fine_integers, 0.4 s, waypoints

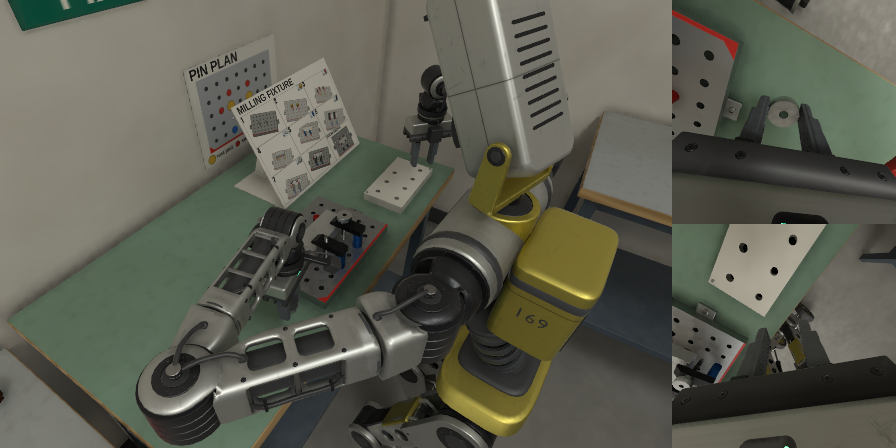R 311 -312 157, 0 0 -100, -60 -80 0, 36. L 315 204 81, 0 0 -100, -31 95 0, 35. Base. Camera -36 540 740, 43 -60 -67, -80 -60 2
31109,-31195,15740,29797,-9867,-3,3611,31476,20388,8080,4889,-30998,-61,3522,0,0,0

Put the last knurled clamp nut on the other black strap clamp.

31100,-31211,15743,29807,-9871,-5,3612,33865,12200,10532,11646,-29169,-31,2523,0,-2,1
